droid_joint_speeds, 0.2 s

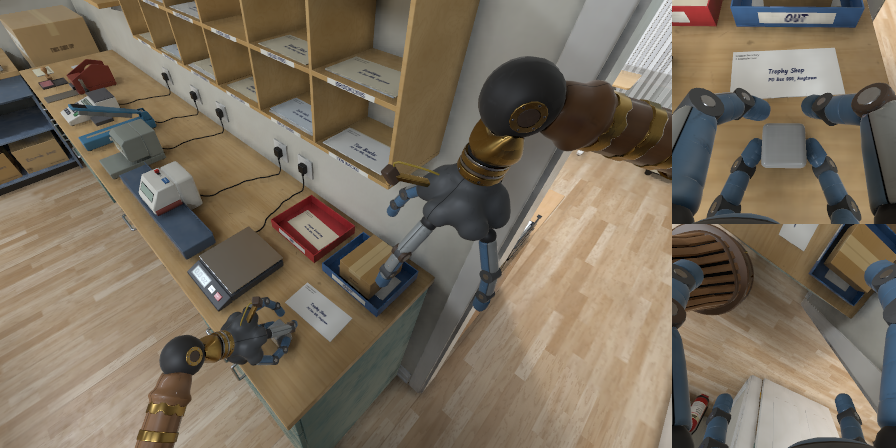R joints 55 90 -72 137 100 -96 139, 477 -162 457, 6 11 -99, 56 -83 -5, 195, tips 0 -110 179, 109 0 179, 0 109 179, -109 0 179. L joints -28 -24 28 124 45 -63 90, 526 153 74, 56 -54 -63, -17 -82 55, 57, tips 0 38 177, 33 0 176, 3 -39 178, -39 4 178. Torso joints 511. Camera 115 0 896, 69 1 -72, 2 -100 0

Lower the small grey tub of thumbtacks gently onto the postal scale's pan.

[0.00, 0.00, 0.00, 0.00, 0.00, 0.00, 0.00, 0.00, 0.000, 0.000, 0.000, 0.000, 0.000, 0.000, 0.000, 0.000, 0.000, 0.000, 0.000, 0.000, 0.00, 0.00, 0.01, 0.02, 0.00, -0.02, 0.01, 0.78, 0.000, 0.000, 0.000, 0.000, 0.000, 0.000, 0.000, 0.000, 0.000, 0.000, 0.000, 0.000, 0.000]
